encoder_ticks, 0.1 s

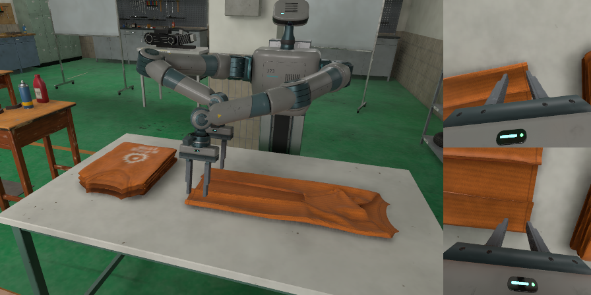R joints 102 45 -118 130 -103 70 -93, 484 -214 46, 11 -1 -99, 0 -100 1, 50. L joints 90 -18 -105 47 89 -74 67, 694 -214 44, 21 0 -98, 0 -100 0, 50. Torso joints 656. Base. Camera 1552 116 627, -88 -25 -41, -28 96 1
3213,2557,703,3533,880,2840,990,50,3069,1838,851,2587,3057,1207,2816,50,656,0,0,2048

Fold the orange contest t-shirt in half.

3194,2553,698,3528,857,2833,998,50,3054,1835,847,2577,3049,1217,2812,50,656,0,0,2048
